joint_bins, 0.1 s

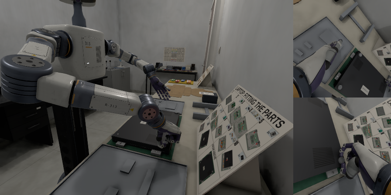R joints 67 46 -89 83 89 -35 -20, 606 -189 19, 2 2 -100, 63 77 3, 5, tips 8 32 107, 28 60 108, 6 45 69, -10 42 62, -22 41 56. L joints 6 77 -29 127 52 -43 129, 465 256 111, 30 -81 -50, -54 -58 61, 30, tips 56 -104 74, 27 -143 97, 4 -154 102, -18 -145 97, -40 -123 85. Torso joints 720. Base. Camera 688 -690 380, -31 90 -30, 94 33 3

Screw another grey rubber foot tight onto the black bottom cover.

128 128 128 128 128 128 128 0 130 128 127 128 128 128 128 128 128 128 128 128 128 128 128 128 128 128 128 128 128 128 78 128 128 128 128 128 128 128 128 128 128 128 128 128 128 128 128 128 128 128
